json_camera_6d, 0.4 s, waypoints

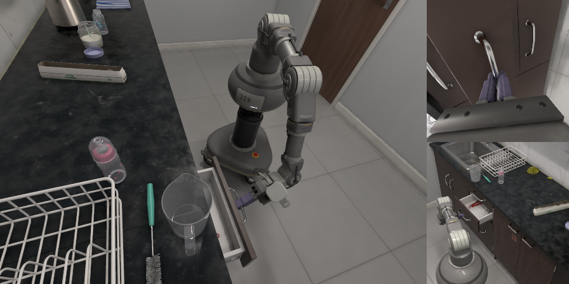R 98 240 762, -85 52 2, 34 52 79, 11. Camera 759, 8 -65 -76
{"arm": {"position": [0.098, 0.240, 0.762], "rotation": [-0.397, -0.680, 0.616, 0.336, 0.517, 0.788], "gripper": 0.011}}

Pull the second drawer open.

{"arm": {"position": [0.259, 0.208, 0.804], "rotation": [-0.398, -0.685, 0.610, 0.333, 0.512, 0.792], "gripper": 0.008}}
